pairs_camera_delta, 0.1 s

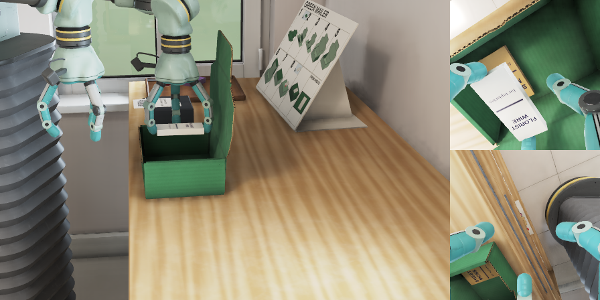R -258 -41 1294, 0 94 35, -69 -25 68, 74, tips 0 -45 147, 39 23 146, -39 22 147. L -97 -56 1486, 0 94 34, -14 -33 93, 86, tips 0 36 153, 50 -23 147, -56 -27 148. Base. Camera 1355, 0 -94 -34

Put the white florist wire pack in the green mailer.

R: position x=+0 y=+0 z=+0 grip=+1 thumb thumb_x=+0 thumb_y=+0 thumb_z=+0 index index_x=+0 index_y=+0 index_z=+0 middle middle_x=-1 middle_y=+0 middle_z=+0 | L: position x=+5 y=+23 z=-14 rotation rx=-0.2 ry=+0.1 rz=-0.2 grip=-15 thumb thumb_x=+0 thumb_y=+1 thumb_z=+0 index index_x=-9 index_y=+2 index_z=+0 middle middle_x=+10 middle_y=+2 middle_z=+1 | base forward=+0 left=+0 turn_left=+0.0
